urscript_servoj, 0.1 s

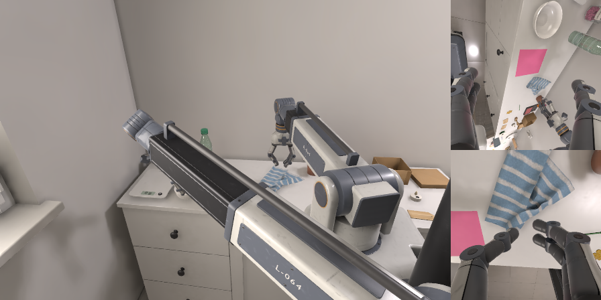R joints 71 97 49 0 -96 102, 206 -613 919, 0 -1 -100, -99 -13 0, 19, tips 0 -19 145, 12 17 147, -12 17 147. L joints -35 102 232 33 -92 139, 521 -327 1039, -21 -52 -83, 23 -85 47, 126, tips 0 75 145, 12 -74 147, -12 -74 147. Torso joints 601. Camera 242 363 1478, 18 -87 -46, -98 -18 -5
servoj([1.2336, 1.6851, 0.049, 0.0004, -1.6765, 1.7793]) # right
rq_move(217) # right
set_thumb([0.000, -0.019, 0.145]) # right
set_index([0.012, 0.017, 0.147]) # right
set_middle([-0.012, 0.017, 0.147]) # right
servoj([-0.6172, 1.7740, 0.232, 0.5717, -1.6092, 2.4347]) # left
rq_move(0) # left
set_thumb([0.000, 0.075, 0.145]) # left
set_index([0.012, -0.074, 0.147]) # left
set_middle([-0.012, -0.074, 0.147]) # left
set_torso([0.601])

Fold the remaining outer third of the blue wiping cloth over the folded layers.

servoj([1.2508, 1.6771, 0.053, 0.0028, -1.6702, 1.4230]) # right
set_thumb([0.000, -0.019, 0.146]) # right
set_index([0.012, 0.018, 0.147]) # right
